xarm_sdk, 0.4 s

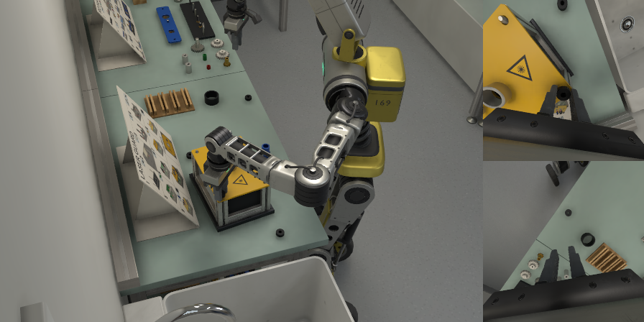R 399 -300 212, 0 0 -100, 30 95 0, 20. L 393 345 147, 0 0 -100, 38 93 0, 25. Base. Camera 240 1504 1475, 6 -70 -72, -100 -8 0
right.set_servo_cartesian([399.4, -299.8, 212.5, 179.9, 0.2, 162.3])
right.set_gripper_position(156)
left.set_servo_cartesian([392.9, 345.2, 147.4, 179.8, 0.2, 157.9])
left.set_gripper_position(191)
base.move(0.0, 0.0, 0.0)

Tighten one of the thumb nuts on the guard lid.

right.set_servo_cartesian([399.4, -299.8, 212.5, 179.8, 0.2, 162.3])
left.set_servo_cartesian([392.9, 345.2, 147.5, 179.8, 0.2, 156.9])
left.set_gripper_position(268)
